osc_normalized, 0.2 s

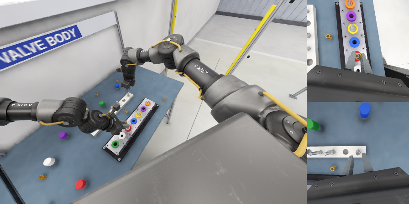R 687 -86 99, 19 19 -96, 71 -70 0, 26. L 411 5 110, 14 -50 -86, -97 -26 0, 17. Base. Camera 117 -32 657, 54 -26 -80, -43 -90 0

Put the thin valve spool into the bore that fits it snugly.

[0.000, 0.000, 0.000, 0.000, 0.000, 0.000, 0.54, 0.005, 0.003, -0.006, 0.000, 0.000, 0.000, 1.00, 0.000, 0.000, 0.000]
